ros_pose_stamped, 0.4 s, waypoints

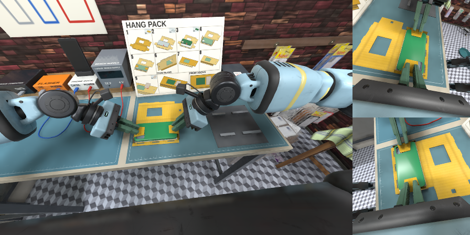R 447 -31 31, 1 62 -79, 100 -2 0, 10. L 449 116 30, -1 -71 -70, -100 2 0, 10. Base. Head -6 52. Camera 205 -8 392, 61 -6 -79, -11 -99 0
right_pose: {position: {x: 0.4465, y: -0.0311, z: 0.0311}, orientation: {x: -0.676, y: -0.661, z: -0.233, w: 0.228}}
right_gripper: {position: 0.0104}
left_pose: {position: {x: 0.4494, y: 0.1160, z: 0.0304}, orientation: {x: 0.645, y: -0.659, z: 0.272, w: 0.275}}
left_gripper: {position: 0.0101}
base: {forward: 0.0000, left: 0.0000, turn_left: 0.000}
head: {pan: -0.106, tilt: 0.906}

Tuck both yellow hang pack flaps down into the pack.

right_pose: {position: {x: 0.4465, y: -0.0302, z: 0.0294}, orientation: {x: -0.676, y: -0.661, z: -0.232, w: 0.228}}
left_pose: {position: {x: 0.4490, y: 0.1120, z: 0.0341}, orientation: {x: 0.647, y: -0.659, z: 0.268, w: 0.274}}
base: {forward: -0.0001, left: -0.0001, turn_left: 0.000}
